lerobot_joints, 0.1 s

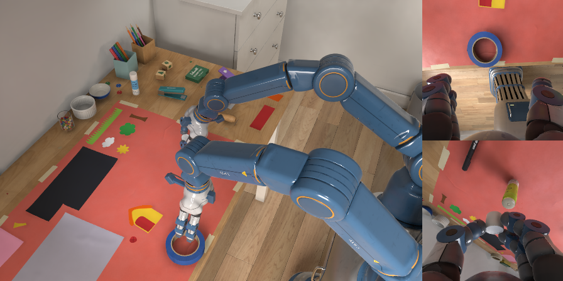R joints -13 55 -7 66 -23 37 -116, 693 -87 897, 44 5 -90, -66 69 -29, 18, tips 0 -21 115, 16 20 117, -16 20 117. L joints -12 36 -9 88 -17 59 104, 526 165 929, 0 0 -100, 0 -100 0, 115, tips 0 72 116, 15 -71 117, -15 -71 117. Torso joints 93. Camera 251 677 1821, 29 -62 -73, -90 -43 1
{"right_j1.pos": -13.1, "right_j2.pos": 55.1, "right_j3.pos": -7.1, "right_j4.pos": 65.9, "right_j5.pos": -22.8, "right_j6.pos": 37.4, "right_j7.pos": -115.7, "right_grip.pos": 16, "right_thumb_x.pos": 0.0, "right_thumb_y.pos": -20.8, "right_thumb_z.pos": 115.1, "right_index_x.pos": 15.5, "right_index_y.pos": 20.4, "right_index_z.pos": 117.1, "right_middle_x.pos": -15.8, "right_middle_y.pos": 20.2, "right_middle_z.pos": 117.0, "left_j1.pos": -11.8, "left_j2.pos": 35.9, "left_j3.pos": -8.7, "left_j4.pos": 88.0, "left_j5.pos": -17.4, "left_j6.pos": 59.3, "left_j7.pos": 104.0, "left_grip.pos": 100, "left_thumb_x.pos": 0.0, "left_thumb_y.pos": 72.0, "left_thumb_z.pos": 115.6, "left_index_x.pos": 15.2, "left_index_y.pos": -70.7, "left_index_z.pos": 117.3, "left_middle_x.pos": -15.2, "left_middle_y.pos": -70.7, "left_middle_z.pos": 117.3, "t1.pos": 93.4}

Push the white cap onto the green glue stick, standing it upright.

{"right_j1.pos": -16.3, "right_j2.pos": 54.5, "right_j3.pos": -9.3, "right_j4.pos": 69.2, "right_j5.pos": -24.5, "right_j6.pos": 35.5, "right_j7.pos": -112.2, "right_grip.pos": 3, "right_thumb_x.pos": 0.0, "right_thumb_y.pos": -14.1, "right_thumb_z.pos": 112.3, "right_index_x.pos": 13.5, "right_index_y.pos": 13.4, "right_index_z.pos": 114.1, "right_middle_x.pos": -13.7, "right_middle_y.pos": 13.2, "right_middle_z.pos": 114.0, "left_j1.pos": -11.8, "left_j2.pos": 35.9, "left_j3.pos": -8.7, "left_j4.pos": 88.1, "left_j5.pos": -17.4, "left_j6.pos": 59.2, "left_j7.pos": 104.0, "left_grip.pos": 100, "left_thumb_x.pos": 0.0, "left_thumb_y.pos": 72.0, "left_thumb_z.pos": 115.6, "left_index_x.pos": 15.2, "left_index_y.pos": -70.7, "left_index_z.pos": 117.3, "left_middle_x.pos": -15.2, "left_middle_y.pos": -70.7, "left_middle_z.pos": 117.3, "t1.pos": 93.3}
